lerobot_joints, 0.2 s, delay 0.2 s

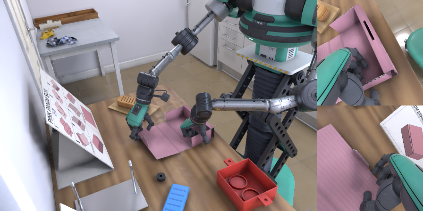R joints 52 14 -52 58 36 -65 22, 599 -92 18, -21 -4 -98, 96 19 -21, 22, tips 16 22 107, 16 75 108, 6 43 74, -10 40 66, -21 39 59. L joints 38 19 -45 77 62 -84 -55, 443 58 5, -10 20 -97, 5 98 20, 32, tips 16 -15 108, 16 -79 109, 6 -43 74, -10 -40 66, -21 -39 59. Torso joints 358. Base. Camera 959 660 690, -42 -72 -55, -83 54 -8
{"right_j1.pos": 52.2, "right_j2.pos": 14.1, "right_j3.pos": -52.1, "right_j4.pos": 58.0, "right_j5.pos": 35.5, "right_j6.pos": -65.3, "right_j7.pos": 22.1, "right_grip.pos": 23, "right_thumb_x.pos": 16.4, "right_thumb_y.pos": 22.1, "right_thumb_z.pos": 106.9, "right_index_x.pos": 16.1, "right_index_y.pos": 75.2, "right_index_z.pos": 108.0, "right_middle_x.pos": 5.7, "right_middle_y.pos": 43.4, "right_middle_z.pos": 74.1, "right_ring_x.pos": -9.7, "right_ring_y.pos": 40.2, "right_ring_z.pos": 66.2, "right_little_x.pos": -21.3, "right_little_y.pos": 39.1, "right_little_z.pos": 59.5, "left_j1.pos": 38.1, "left_j2.pos": 19.1, "left_j3.pos": -44.7, "left_j4.pos": 77.4, "left_j5.pos": 61.6, "left_j6.pos": -84.1, "left_j7.pos": -55.3, "left_grip.pos": 33, "left_thumb_x.pos": 15.8, "left_thumb_y.pos": -14.6, "left_thumb_z.pos": 108.4, "left_index_x.pos": 15.8, "left_index_y.pos": -79.3, "left_index_z.pos": 108.8, "left_middle_x.pos": 6.2, "left_middle_y.pos": -43.5, "left_middle_z.pos": 74.5, "left_ring_x.pos": -9.5, "left_ring_y.pos": -40.4, "left_ring_z.pos": 65.8, "left_little_x.pos": -21.4, "left_little_y.pos": -39.2, "left_little_z.pos": 59.4, "t1.pos": 357.6, "forward.pos": 0.0, "left.pos": 0.0, "turn_left.pos": 0.0}

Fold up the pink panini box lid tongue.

{"right_j1.pos": 51.9, "right_j2.pos": 15.2, "right_j3.pos": -51.7, "right_j4.pos": 61.5, "right_j5.pos": 35.9, "right_j6.pos": -69.0, "right_j7.pos": 24.1, "right_grip.pos": 6, "right_thumb_x.pos": 16.9, "right_thumb_y.pos": 21.8, "right_thumb_z.pos": 106.1, "right_index_x.pos": 18.3, "right_index_y.pos": 61.1, "right_index_z.pos": 103.8, "right_middle_x.pos": 5.7, "right_middle_y.pos": 43.4, "right_middle_z.pos": 74.2, "right_ring_x.pos": -9.7, "right_ring_y.pos": 40.2, "right_ring_z.pos": 66.3, "right_little_x.pos": -20.8, "right_little_y.pos": 39.3, "right_little_z.pos": 58.6, "left_j1.pos": 38.2, "left_j2.pos": 18.8, "left_j3.pos": -45.4, "left_j4.pos": 76.4, "left_j5.pos": 60.5, "left_j6.pos": -83.6, "left_j7.pos": -55.1, "left_grip.pos": 40, "left_thumb_x.pos": 15.8, "left_thumb_y.pos": -14.5, "left_thumb_z.pos": 108.7, "left_index_x.pos": 12.4, "left_index_y.pos": -90.8, "left_index_z.pos": 112.2, "left_middle_x.pos": 6.2, "left_middle_y.pos": -43.5, "left_middle_z.pos": 74.6, "left_ring_x.pos": -9.5, "left_ring_y.pos": -40.5, "left_ring_z.pos": 65.4, "left_little_x.pos": -21.2, "left_little_y.pos": -39.4, "left_little_z.pos": 59.0, "t1.pos": 357.1, "forward.pos": -0.1, "left.pos": -0.1, "turn_left.pos": 0.0}
